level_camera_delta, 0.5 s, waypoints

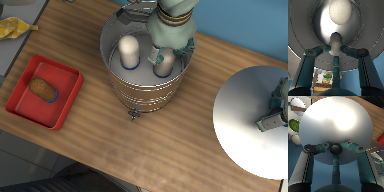R 237 433 77, 0 100 0, -84 0 54, 22, tips 0 -20 146, 17 11 146, -14 9 146. L 54 524 244, 1 100 0, -37 0 93, 29, tips 0 21 146, 20 -12 147, -21 -11 147. Camera 797, 1 97 25, 100 -1 0

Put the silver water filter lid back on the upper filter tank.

R500499500500500500486t498520489i474485483m526486483 L499503500500573501485t500495498i493505497m509504497
